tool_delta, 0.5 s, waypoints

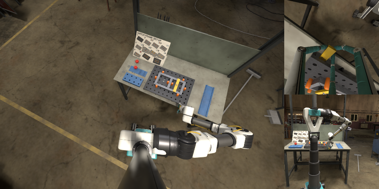R 408 1215 300, 8 95 29, -96 0 26, 26, tips 0 -24 199, 13 7 197, -14 14 198. Base. Camera 2041, -1 93 36, 100 1 0

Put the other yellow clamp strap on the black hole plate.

R503503498500500500530t500489500i517510501m483503501 B500500500
